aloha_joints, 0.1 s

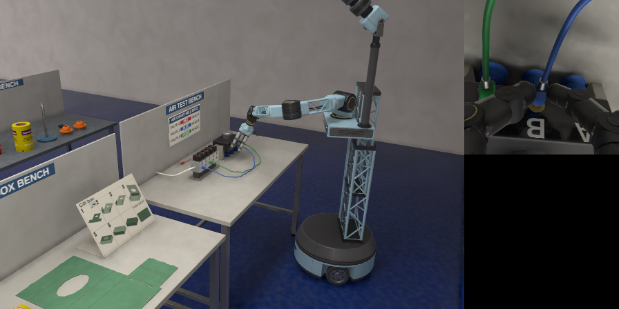R joints -48 86 -74 111 -67 -61 31, 772 -47 101, 39 -7 -92, 21 98 1, 9, tips 0 -18 175, 30 95 176, 0 15 177, -30 94 176. Torso joints 679. Base. Camera 537 3015 1247, 9 -92 -37, -99 -10 2
[-0.843, 1.509, -1.288, 1.937, -1.163, -1.057, 0.544, 0.06, 0.000, -0.018, 0.175, 0.030, 0.095, 0.176, 0.000, 0.015, 0.177, -0.030, 0.094, 0.176, 0.679, 0.000, 0.000, 0.000]

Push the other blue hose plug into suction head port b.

[-0.832, 1.512, -1.287, 1.921, -1.164, -1.054, 0.548, 0.00, 0.000, 0.011, 0.160, 0.030, 0.094, 0.176, 0.000, -0.029, 0.150, -0.030, 0.095, 0.176, 0.678, 0.000, 0.000, 0.000]
